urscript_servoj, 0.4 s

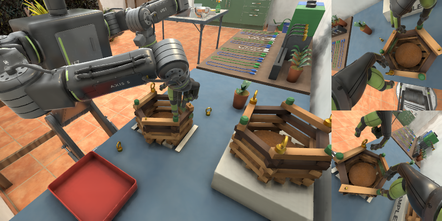R joints 90 16 -80 61 115 -79 -57, 539 1 148, 1 -1 -100, -19 98 -2, 33, tips 15 23 124, 23 71 125, 7 71 126, -10 40 66, -22 39 60. L joints 109 30 -96 118 92 -94 120, 383 76 150, -29 -19 -94, -77 -53 35, 50, tips 15 -14 125, 23 -79 125, 7 -79 125, -10 -40 66, -22 -39 59. Torso joints 389. Base. Camera 758 -377 482, -46 64 -62, 83 56 -3
servoj([1.5709, 0.2712, -1.3877, 1.0603, 2.0004, -1.3710, -0.9949]) # right
rq_move(166) # right
set_thumb([0.015, 0.023, 0.124]) # right
set_index([0.023, 0.071, 0.125]) # right
set_middle([0.007, 0.071, 0.126]) # right
set_ring([-0.010, 0.040, 0.066]) # right
set_little([-0.022, 0.039, 0.060]) # right
servoj([1.8995, 0.5249, -1.6756, 2.0536, 1.6029, -1.6485, 2.0998]) # left
rq_move(122) # left
set_thumb([0.015, -0.014, 0.125]) # left
set_index([0.023, -0.079, 0.125]) # left
set_middle([0.007, -0.079, 0.125]) # left
set_ring([-0.010, -0.040, 0.066]) # left
set_little([-0.022, -0.039, 0.059]) # left
set_torso([0.389])
set_base([0.000, 0.000, 0.0000])

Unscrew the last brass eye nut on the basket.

servoj([1.5554, 0.2754, -1.3885, 1.0615, 2.0012, -1.3628, -1.0034]) # right
set_thumb([0.016, 0.022, 0.125]) # right
set_index([0.023, 0.072, 0.125]) # right
set_little([-0.021, 0.039, 0.059]) # right
servoj([1.8438, 0.6190, -1.6212, 2.0610, 1.5626, -1.4261, 1.1170]) # left
set_thumb([0.015, -0.014, 0.124]) # left
set_little([-0.021, -0.039, 0.059]) # left
set_base([0.000, 0.000, -0.0002])
